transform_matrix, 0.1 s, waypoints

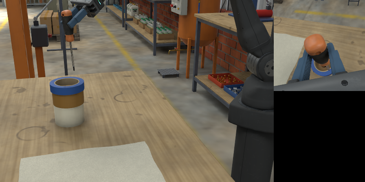R 562 -525 331, 79 -21 -58, -27 -96 -2, 33. Camera 1372 234 515, -79 -49 -36, -52 85 0
matrix: 0.551 -0.269 0.790 0.562 -0.167 -0.963 -0.212 -0.525 0.818 -0.016 -0.575 0.331; gripper: 0.033

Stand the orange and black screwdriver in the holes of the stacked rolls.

matrix: 0.514 -0.255 0.819 0.598 -0.140 -0.967 -0.213 -0.512 0.846 -0.005 -0.533 0.328; gripper: 0.023
